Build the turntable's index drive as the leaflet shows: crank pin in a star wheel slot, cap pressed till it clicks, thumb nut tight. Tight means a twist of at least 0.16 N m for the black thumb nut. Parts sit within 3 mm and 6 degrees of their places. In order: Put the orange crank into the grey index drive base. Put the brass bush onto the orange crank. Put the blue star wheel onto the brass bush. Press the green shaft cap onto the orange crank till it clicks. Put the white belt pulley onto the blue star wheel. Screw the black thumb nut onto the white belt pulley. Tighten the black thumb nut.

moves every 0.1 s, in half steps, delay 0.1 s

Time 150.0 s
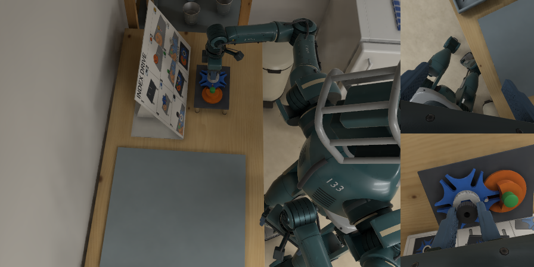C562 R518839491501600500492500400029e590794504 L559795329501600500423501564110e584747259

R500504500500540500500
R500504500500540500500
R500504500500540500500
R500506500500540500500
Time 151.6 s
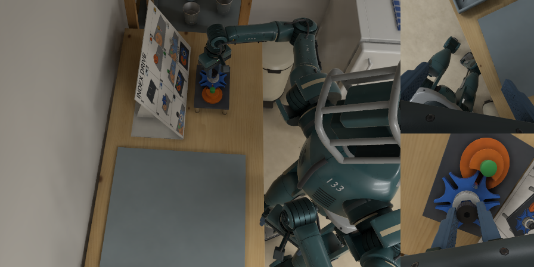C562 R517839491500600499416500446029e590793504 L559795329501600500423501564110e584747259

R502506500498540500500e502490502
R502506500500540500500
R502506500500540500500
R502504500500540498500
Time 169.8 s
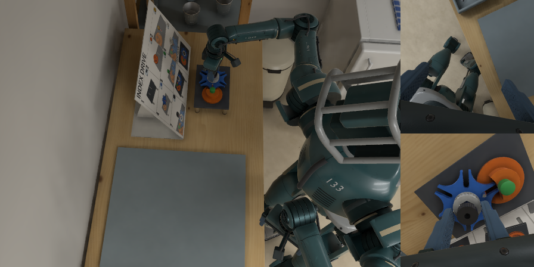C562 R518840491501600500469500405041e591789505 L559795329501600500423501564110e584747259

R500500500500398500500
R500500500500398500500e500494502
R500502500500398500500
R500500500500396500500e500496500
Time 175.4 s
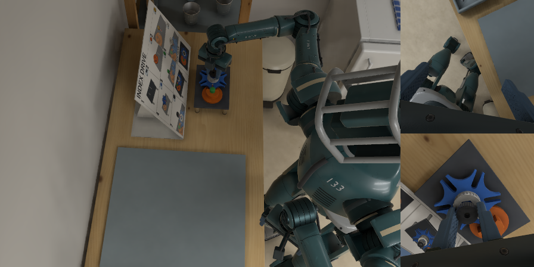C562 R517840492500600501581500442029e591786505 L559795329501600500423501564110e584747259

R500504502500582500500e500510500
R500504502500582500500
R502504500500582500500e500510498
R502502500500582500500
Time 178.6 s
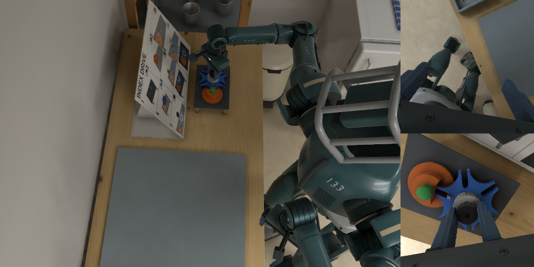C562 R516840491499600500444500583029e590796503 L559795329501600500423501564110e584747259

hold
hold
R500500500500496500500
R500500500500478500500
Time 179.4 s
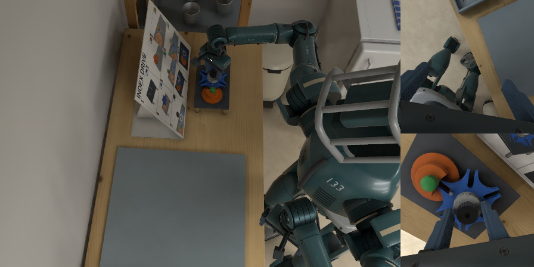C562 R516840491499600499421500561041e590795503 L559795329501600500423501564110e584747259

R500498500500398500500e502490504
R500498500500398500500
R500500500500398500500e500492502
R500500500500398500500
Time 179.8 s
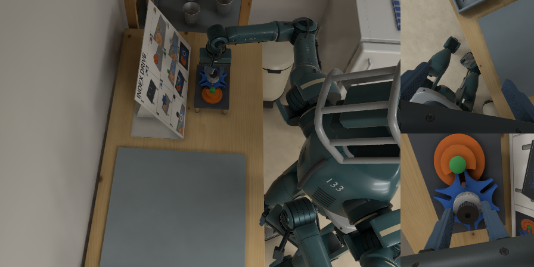C562 R517840490500600499400500494041e591792504 L559795329501600500423501564110e584747259

R500500500500398500500e500492502
R500500500500398500500
R500500500500398500500e500494500
R500500500500398500500
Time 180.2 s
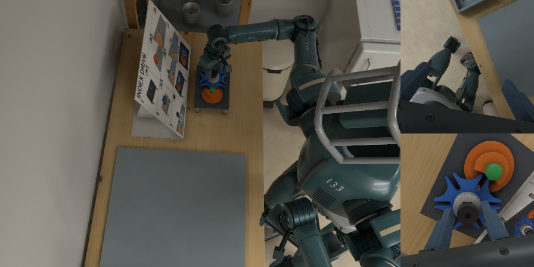C562 R518840491501600499430500429041e591790505 L559795329501600500423501564110e584747259

R500500500500398500500e500492502
R500500500500398500500
R500500500500396500500e500494502
R500500500500398500500
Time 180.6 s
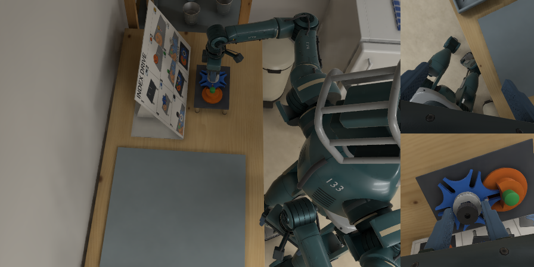C562 R518840491501600500495500400041e591788505 L559795329501600500423501564110e584748259

R500502500500398500500e500496500
R500500500500398500500
R500500500500398500500e500494500
R500500500500398500500
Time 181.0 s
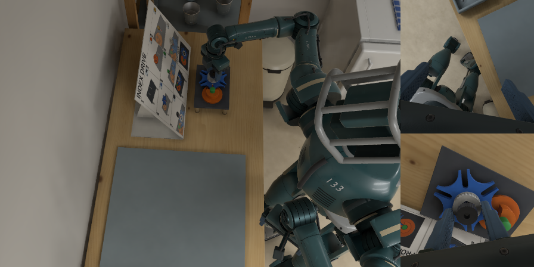C562 R518840492501600501564500423041e591787505 L559795329501600500423501564110e584747259

R500500500500398500500e500496500
R500500500500398500500
R500500500500398500500e500494502
R500500500500398500500
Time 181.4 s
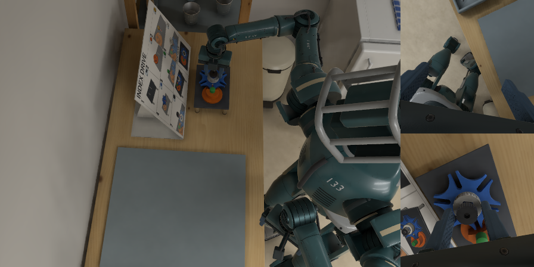C562 R517840492500600502599500485041e591785506 L559795329501600500423501564110e584747259

R500500500500398500500e500498500
R500500500500396500500
R502502502500398500500e500496500
R500500500500398498500
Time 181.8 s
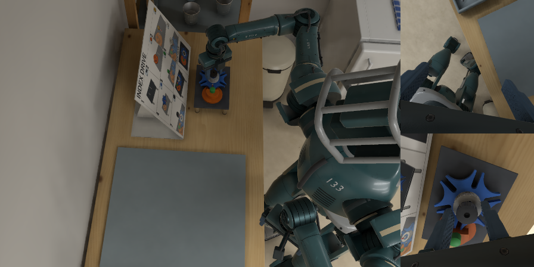C562 R516840492499600501583500555041e591783506 L559795329501600500423501564110e584747259

R500500500500402500500e498498500
R498500500500420500500
R500500500500444500500
R500500500500470500500
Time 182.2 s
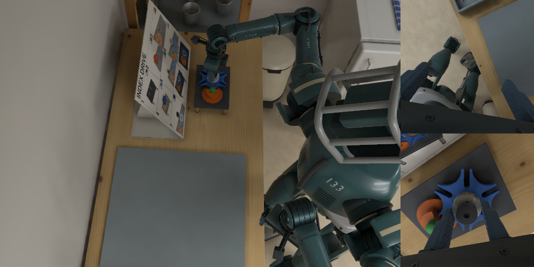C562 R516840492499600500531500595041e591782506 L559795329501600500423501564110e584747259

hold
hold
hold
R500500500500500500497
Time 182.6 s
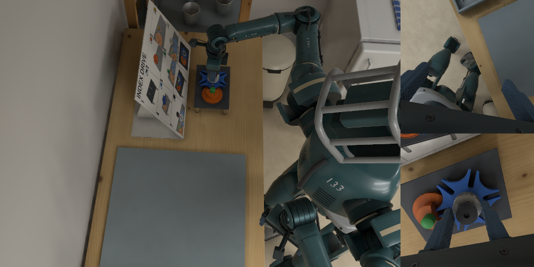C562 R516840492498600500518500598041e591782506 L559795329501600500423501564110e584747259

hold
R500500500500500500497
hold
R500500500500500500497
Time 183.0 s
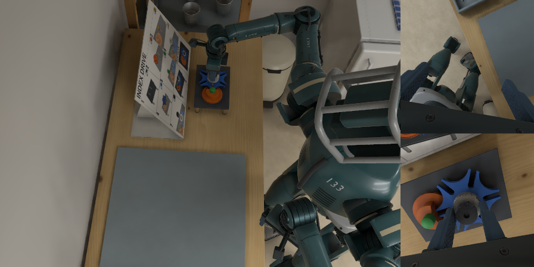C562 R516840492498600500518500598035e591782506 L559795329501600500423501564110e584747259

hold
R500500500500500500497
hold
R500500500500500500497
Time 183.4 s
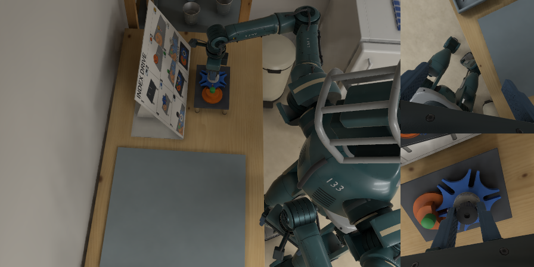C562 R516840492498600500518500598029e591782506 L559795329501600500423501564110e584747259

hold
R502500502500500500497
R502500502500500500497
R502500502500500500497
R500500500500500500497
R500500500500500500497
hold
R502500502500500500497
R502500502500508500500
R502502502500520500500e500508498
R502502502500540500500
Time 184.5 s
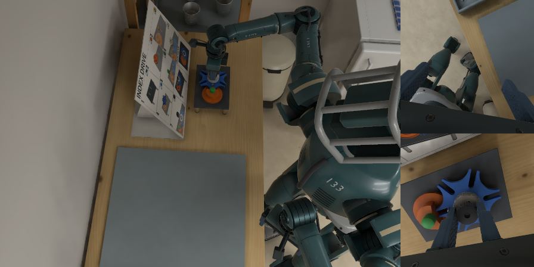C562 R516840492498600500519500598029e591782506 L559795329501600500423501564110e584747259

R502502502500558500500
R502502502500570498500e500506500
R502502502500574498500
R502502502500576500500
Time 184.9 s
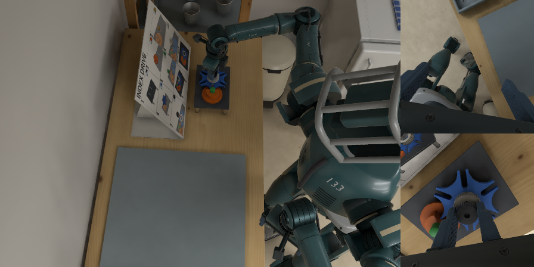C562 R516840492499600501553500585029e591783506 L559795329501600500423501564110e584747259

R502502502500576500500e502504500
R502502502500576500500
R502502502500576500500e500510498
R502502502500576500500
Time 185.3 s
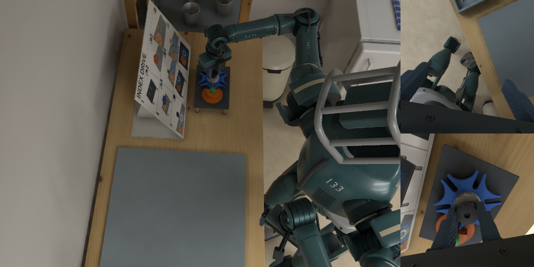C562 R516840492499600501589500546029e591784506 L559795329501600500423501564110e584748259

R502502502500576500500e500508498
R502502502500576498500
R502502502500576498500e500508500
R502502502500576500500
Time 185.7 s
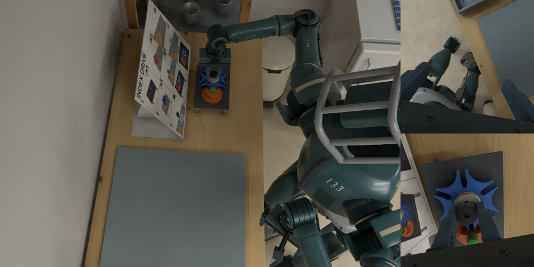C562 R517840492500600501600500494029e591785506 L559795329501600500423501564110e584747259

R502502502500576500500e500508498
R502502502500566498500
R502502502500550498500
R502502502500530500500
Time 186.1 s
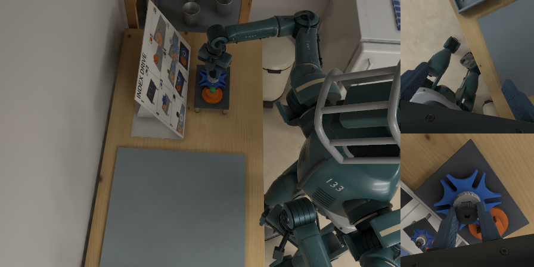C562 R517840492500600501584500446029e591786505 L559795329501600500423501564110e584747259

hold
hold
hold
R502502502500514498500
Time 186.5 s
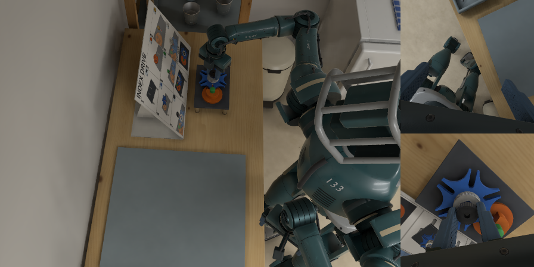C562 R517840492500600501577500436029e591786505 L559795329501600500423501564110e584747259

R502502502500530498500e498506500
R502502502500548498500
R502502502500562500500e500510498
R502502502500570500500
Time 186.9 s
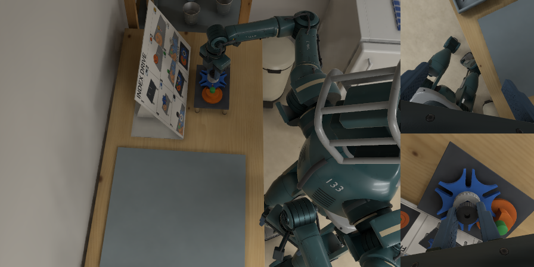C562 R518840492501600500563500422029e591787505 L559795329501600500423501564110e584748259

R502502502500572498500e500508498
R502502502500572498500
R502502502500572500500
R502502502500572500500e502508498
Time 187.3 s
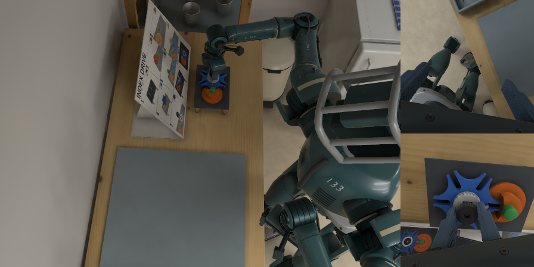C562 R518840492501600500518500402029e591788505 L559795329501600500423501564110e584747259

R502502502500572498500
R502502500500572498500e500510498
R502502500500572500500
R502502500500572500500e502510498
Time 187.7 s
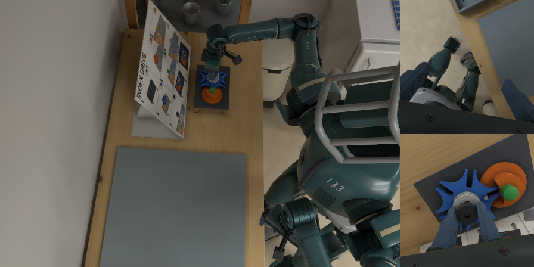C562 R518840491501600499468500405029e591789505 L559795329501600500423501564110e584747259

R502502500500568498500
R502502500500554498500
R502502500500536500500
R502502500500518500500
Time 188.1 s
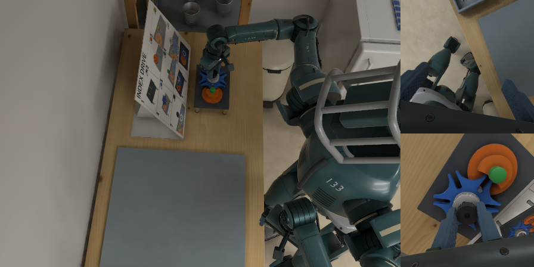C562 R517840491501600499429500430029e591790505 L559795329501600500423501564110e584747259

hold
hold
R502502500500514500500e500508498
R502502500500530500500
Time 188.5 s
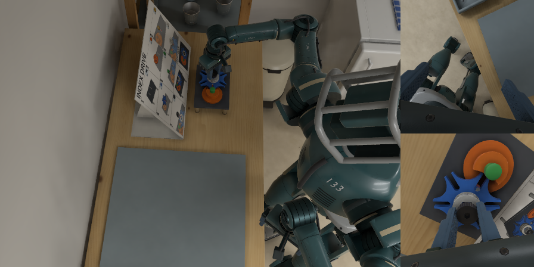C562 R517840491501600499423500436029e591790505 L559795329501600500423501564110e584747259

R502502500500550500500
R502502500500568498500e500510498
R502502500500578500500
R502502500500580500500e500512496
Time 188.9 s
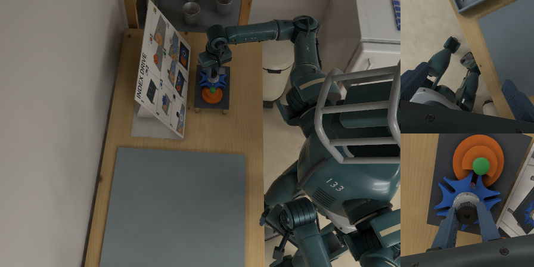C562 R517840491500600499406500465029e591792504 L559795329501600500423501564110e584747259

R502502500500578500500
R502502500500578500500e500512498
R502502500500580498500
R502502502500580500500e500512496
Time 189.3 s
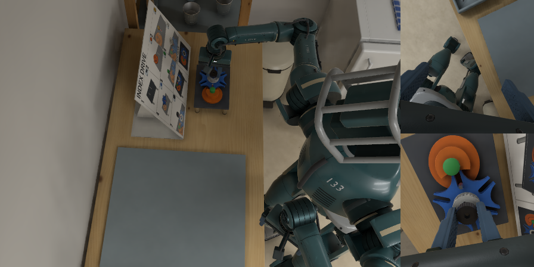C562 R517840490499600499402499521029e591794504 L559795329501600500423501564110e584747259

R502502500500578500500
R502502500500576500500e500512496
R502502500498560500500
R502502502498542500500
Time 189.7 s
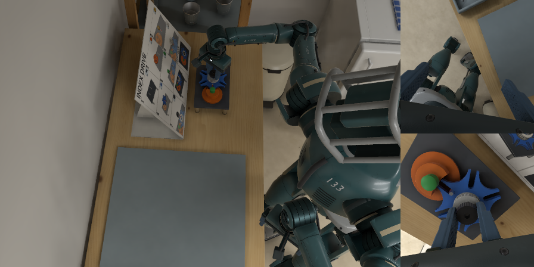C562 R516840491499600499428499570029e591796503 L559795329501600500423501564110e584747259

R502502502500522500500
hold
R502502502500500498500
hold
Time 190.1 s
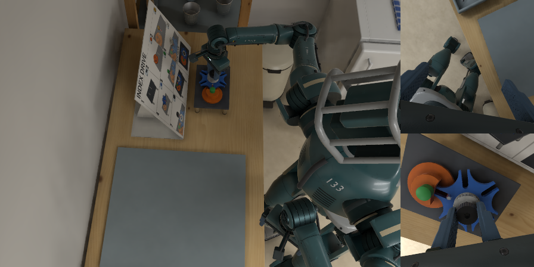C562 R516840491498600499443500582029e591796503 L559795329501600500423501564110e584747259

hold
R502500502
R502498502500498500512
hold
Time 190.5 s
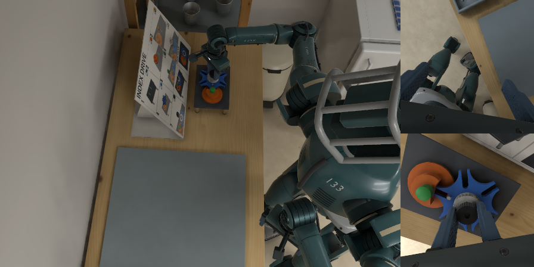C562 R516840491499600499443500582030e590796503 L559795329501600500423501564110e584747259

hold
hold
R498500498500496500500
R498500500500478500500e498502500
R500500500500454500500
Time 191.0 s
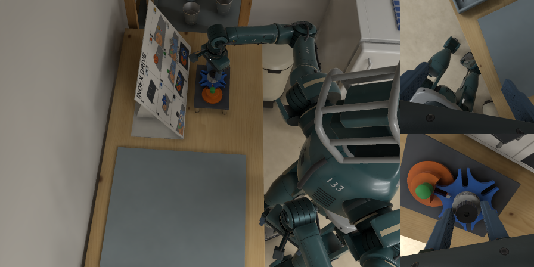C562 R516840491499600499442500582041e591796503 L559795329501600500423501564110e584747259

R500500500500428500500e500492502
R500500500500410500500
R500500500500400500500e500488504
R500500500500398500500
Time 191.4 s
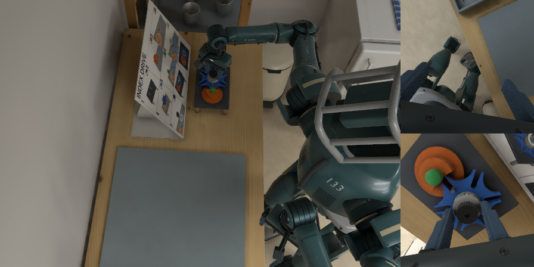C562 R516840491499600499412500547041e591795504 L559795329501600500423501564110e584747259

R500500500500398500500e500492502
R500500500500398500500
R500500500500398500500e502492502
R500500500500398500500
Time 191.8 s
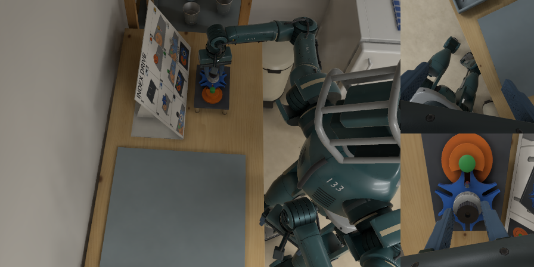C562 R517840491501600498403500476041e591792504 L559795329501600500423501564110e584747259

R500500500500398500500e502492502
R500500500500396500500
R500500500500398502500e502494500
R500500500500398500500
